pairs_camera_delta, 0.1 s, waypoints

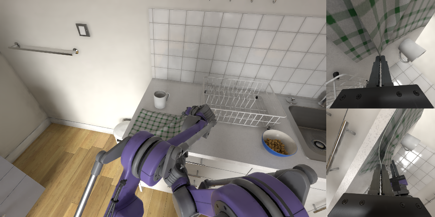R 87 164 795, 18 -31 93, -40 -89 -22, 3. L 125 31 925, -24 3 97, -85 -49 -20, 3. Camera 707, 0 -72 -69

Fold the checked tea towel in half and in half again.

R: position x=+11 y=+8 z=+4 rotation rx=+1.9 ry=-2.6 rz=+11.9 grip=-3 | L: position x=+10 y=+7 z=+2 rotation rx=+0.9 ry=-1.6 rz=+1.7 grip=+1
